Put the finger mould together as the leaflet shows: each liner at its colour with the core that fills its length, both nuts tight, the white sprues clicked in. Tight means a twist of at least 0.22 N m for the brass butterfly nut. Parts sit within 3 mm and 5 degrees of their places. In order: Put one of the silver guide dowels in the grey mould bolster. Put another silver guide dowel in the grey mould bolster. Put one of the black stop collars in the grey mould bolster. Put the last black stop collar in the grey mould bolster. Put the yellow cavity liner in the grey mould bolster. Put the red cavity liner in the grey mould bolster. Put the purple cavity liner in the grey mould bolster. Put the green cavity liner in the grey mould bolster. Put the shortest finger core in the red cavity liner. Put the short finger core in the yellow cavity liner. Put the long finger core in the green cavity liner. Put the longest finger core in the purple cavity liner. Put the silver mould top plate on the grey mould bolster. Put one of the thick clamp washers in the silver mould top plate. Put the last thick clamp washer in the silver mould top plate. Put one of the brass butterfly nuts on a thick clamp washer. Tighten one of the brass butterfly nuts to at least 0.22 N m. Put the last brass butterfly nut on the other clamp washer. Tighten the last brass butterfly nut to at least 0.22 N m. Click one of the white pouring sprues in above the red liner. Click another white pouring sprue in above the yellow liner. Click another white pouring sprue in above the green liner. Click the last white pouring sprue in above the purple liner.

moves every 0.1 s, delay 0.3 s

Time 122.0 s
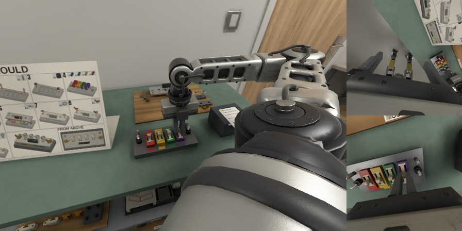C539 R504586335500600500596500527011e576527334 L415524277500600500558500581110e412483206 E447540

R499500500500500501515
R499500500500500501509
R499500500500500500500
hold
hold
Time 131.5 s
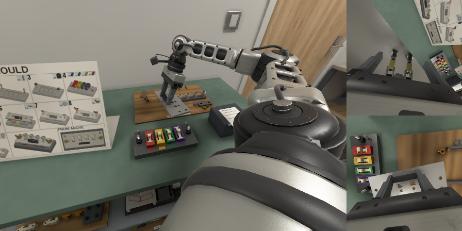C539 R489576369469593482454502589059e567530340 L415524277500600500558500581110e412483206 E447540

R502498480500482500500
R501499481500482500500
R502499481500482500500
R502498480500482500500
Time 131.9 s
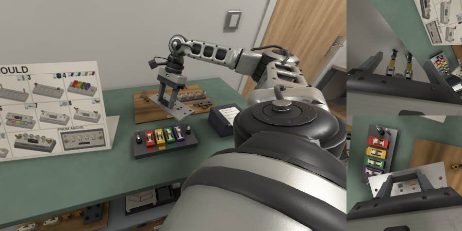C539 R490575359476593474429502570059e567530340 L415524277500600500558500581110e412483206 E447540

R501497480500482500500
R501497481501481500500
R501497482501482500500
R501497481500482500500
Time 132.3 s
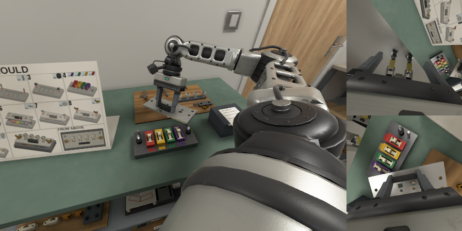C539 R491575352483593468414501551059e566530340 L415524277500600500558500581110e412483206 E447540

R501497481500482500500
R502497481500482500500
R502497482500482500500e496498503
R502498482500482501500
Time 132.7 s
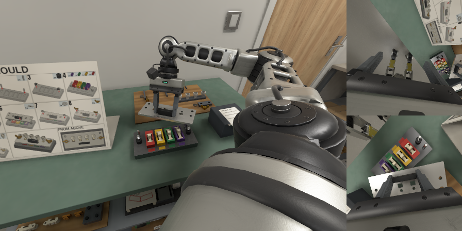C539 R492574342494594465402501521059e564531342 L415524277500600500558500581110e412483206 E447540

R502499482500482501500
R502500481500482500500
R501503479500484500500
R500506479500487500500
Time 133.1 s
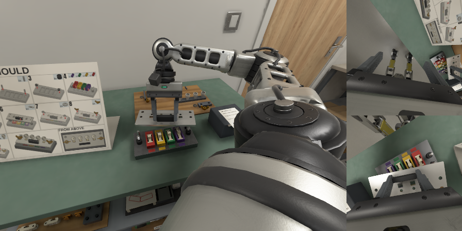C539 R493574335501594465400500496059e563531342 L415525277500600500558500581110e412483206 E447540

R500507486500493500500
R500505494
R500502498
hold
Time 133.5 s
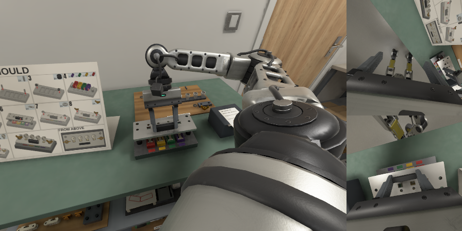C539 R493576326509594466404500474059e560532343 L415525277500600500558500581110e412483206 E447540

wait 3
R500500500
R500501499
R500502498
R500503499
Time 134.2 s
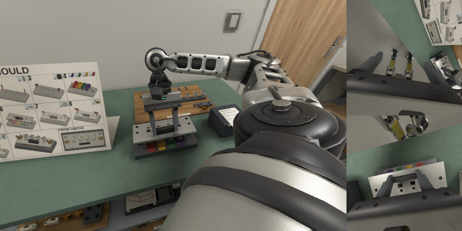C539 R493578325509594466403500474059e560533343 L415525277500600500558500581110e412483206 E447540

R501504499
R501505500
R500505500
R500504500
